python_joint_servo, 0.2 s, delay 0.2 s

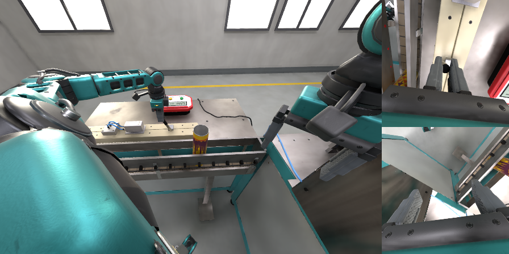R joints 146 4 -128 107 145 -58 66, 347 2 1075, 0 0 -100, 0 100 0, 94. L joints 24 78 -32 92 78 -84 -36, 381 501 871, -2 2 -100, 71 71 0, 16. Torso joints 215. Camera 101 56 1293, 54 48 -69, 66 -75 0
right.servo_j([2.542, 0.066, -2.232, 1.874, 2.537, -1.004, 1.153])
right.gripper.move(0.094)
left.servo_j([0.414, 1.362, -0.566, 1.609, 1.358, -1.461, -0.632])
left.gripper.move(0.016)
torso.move(0.215)

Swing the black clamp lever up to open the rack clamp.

right.servo_j([2.542, 0.070, -2.234, 1.877, 2.536, -1.003, 1.152])
left.servo_j([0.537, 1.280, -0.608, 1.602, 1.320, -1.528, -0.594])
left.gripper.move(0.000)
